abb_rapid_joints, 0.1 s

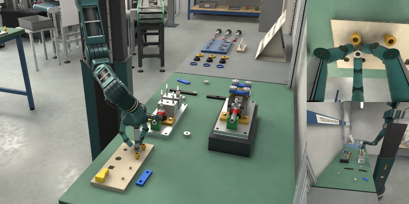R joints -32 21 67 38 -102 72, 375 261 39, 0 0 -100, 80 -60 0, 19, tips 0 -18 152, 15 9 153, -16 9 152. Torso joints 837. Base. Camera 1375 529 699, -89 -18 -43, -19 98 -2
MoveAbsJ [-31.9,20.7,67.2,37.6,-101.8,71.8], vmax, fine, tool0;
g_MoveTo 19.3;
Set_thumb [0.0,-17.8,152.3];
Set_index [14.9,8.6,152.9];
Set_middle [-16.4,9.4,152.4];
Set_torso [837.2];
Set_base [0.0,0.0,0.0];

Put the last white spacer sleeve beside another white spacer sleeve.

g_MoveTo 0.3;
Set_thumb [0.0,-12.8,152.3];
Set_index [9.9,5.6,151.9];
Set_middle [-12.4,7.4,152.4];
